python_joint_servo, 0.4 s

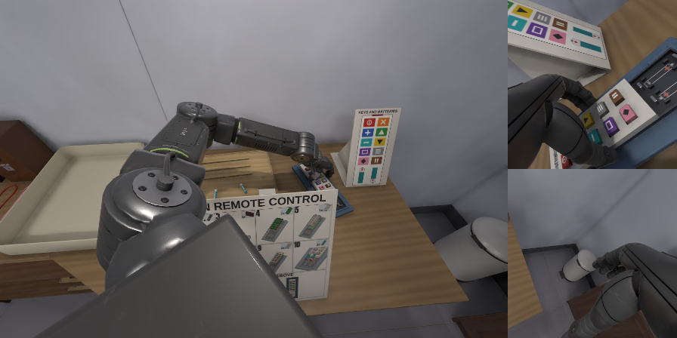R joints 123 49 -98 114 83 -81 66, 505 -161 380, 0 0 -100, 100 0 0, 81, tips 13 -10 103, 18 89 104, 3 89 105, -11 90 102, -24 88 86. L joints 58 60 -81 97 50 -41 36, 552 273 33, 0 0 -100, -96 26 0, 55, tips 13 -5 105, 20 -73 105, 5 -72 105, -8 -34 55, -18 -33 50. Torso joints 694. Base. Head 53 49. Camera 100 62 600, 39 52 -76, 80 -61 0
right.servo_j([2.143, 0.856, -1.714, 1.989, 1.443, -1.410, 1.148])
right.gripper.move(0.081)
right.move_thumb(0.013, -0.010, 0.103)
right.move_index(0.018, 0.089, 0.104)
right.move_middle(0.003, 0.089, 0.105)
right.move_ring(-0.011, 0.090, 0.102)
right.move_little(-0.024, 0.088, 0.086)
left.servo_j([1.016, 1.042, -1.418, 1.688, 0.871, -0.707, 0.623])
left.gripper.move(0.055)
left.move_thumb(0.013, -0.005, 0.105)
left.move_index(0.020, -0.073, 0.105)
left.move_middle(0.005, -0.072, 0.105)
left.move_ring(-0.008, -0.034, 0.055)
left.move_little(-0.018, -0.033, 0.050)
torso.move(0.694)
base.move(0.000, 0.000, 0.000)
head.move(0.920, 0.861)

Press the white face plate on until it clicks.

left.servo_j([1.021, 1.045, -1.416, 1.695, 0.876, -0.714, 0.621])
left.gripper.move(0.039)
left.move_thumb(0.013, -0.024, 0.103)
left.move_index(0.019, -0.063, 0.105)
left.move_middle(0.005, -0.063, 0.104)
left.move_ring(-0.008, -0.034, 0.052)
left.move_little(-0.017, -0.033, 0.048)
